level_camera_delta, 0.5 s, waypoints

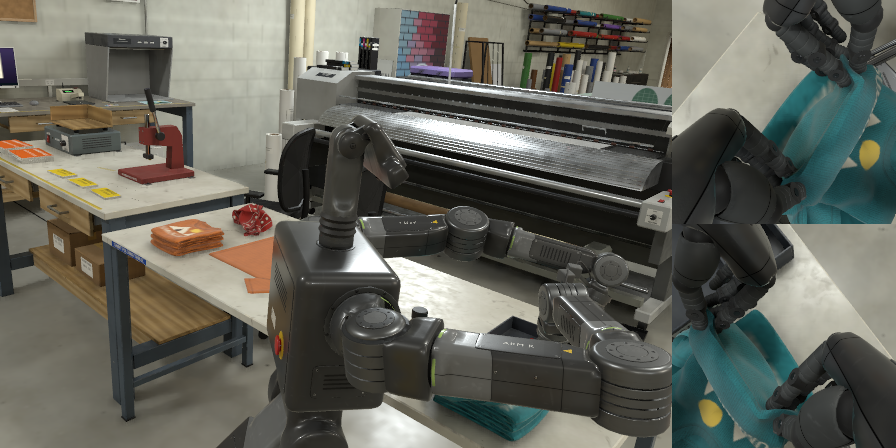R 415 619 1047, -48 70 53, 80 60 -6, 0, tips 7 36 124, 21 48 125, 4 55 127, -13 47 122, -27 49 110. L 484 631 1144, -57 69 44, -12 -60 79, 0, tips 20 -39 124, 21 -55 127, 3 -51 125, -13 -47 121, -28 -49 109. Base. Camera 778, 2 31 95, 100 -6 0

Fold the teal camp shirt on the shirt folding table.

R516533484494500493500t512532487i498485493m501489495r500501500l500500500 L515529487494501494500t498472486i499522491m501507497r500500500l500500500 B500500500
